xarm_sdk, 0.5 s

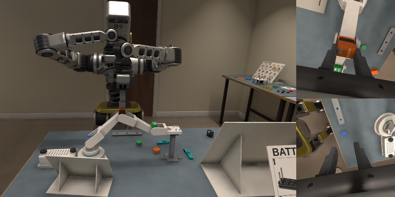R 284 -36 318, 0 0 -100, 100 -6 0, 35. L 505 15 266, 1 -1 -100, -100 0 -1, 34. Base. Camera 1268 3 513, -95 14 -28, 14 99 4
right.set_servo_cartesian([284.4, -36.2, 317.7, 179.9, 0.1, 86.4])
right.set_gripper_position(270)
left.set_servo_cartesian([504.7, 15.1, 265.7, -179.7, -0.8, -89.9])
left.set_gripper_position(263)
base.move(0.0, 0.0, 0.0)

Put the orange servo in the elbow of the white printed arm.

right.set_servo_cartesian([284.6, -36.0, 317.5, 179.8, 0.1, 86.4])
left.set_servo_cartesian([504.6, 15.0, 252.9, -179.7, -0.8, -89.9])
left.set_gripper_position(187)
